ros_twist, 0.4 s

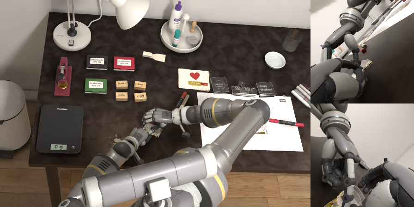R 516 -393 781, 38 32 -87, 67 56 50, 30, tips 13 21 104, 17 64 105, 3 62 105, -10 62 103, -23 64 92. L 492 -346 749, 6 -37 -93, -16 91 -38, 0, tips 27 -65 80, 23 -92 102, 5 -33 54, -8 -32 50, -18 -32 46. Camera -20 426 2360, 31 -48 -82, -72 -68 12

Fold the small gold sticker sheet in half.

right_twist: {linear: {x: 0.000, y: 0.000, z: 0.000}, angular: {x: 0.00, y: 0.00, z: 0.00}}
right_gripper: {position: 0.035}
right_thumb: {thumb_x: -0.002, thumb_y: -0.008, thumb_z: 0.000}
right_index: {index_x: 0.000, index_y: -0.001, index_z: 0.000}
right_middle: {middle_x: 0.000, middle_y: 0.000, middle_z: 0.000}
right_ring: {ring_x: 0.000, ring_y: 0.000, ring_z: -0.003}
right_little: {little_x: 0.000, little_y: 0.000, little_z: -0.003}
left_twist: {linear: {x: 0.000, y: 0.001, z: 0.005}, angular: {x: 0.00, y: 0.00, z: 0.00}}
left_gripper: {position: 0.000}
left_thumb: {thumb_x: 0.000, thumb_y: 0.000, thumb_z: 0.000}
left_index: {index_x: 0.003, index_y: 0.000, index_z: -0.003}
left_middle: {middle_x: 0.000, middle_y: 0.000, middle_z: 0.000}
left_ring: {ring_x: 0.000, ring_y: 0.000, ring_z: 0.000}
left_little: {little_x: 0.000, little_y: 0.000, little_z: 0.000}
